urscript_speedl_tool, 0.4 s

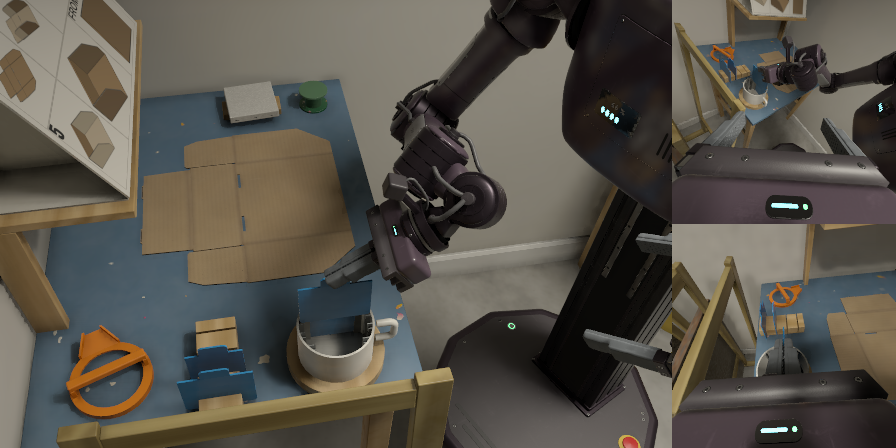R 4 714 527, -81 56 -13, -16 0 99, 1. L 290 540 382, -59 53 61, 57 -27 78, 110. Camera 903, 0 76 66, 100 -1 0

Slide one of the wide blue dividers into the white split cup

speedl(in_tool([-0.099, -0.002, 0.066, -0.02, 0.00, 0.01]), a=5) # right
rq_move(255) # right
speedl(in_tool([0.001, 0.000, 0.001, 0.00, 0.00, 0.00]), a=5) # left
rq_move(0) # left
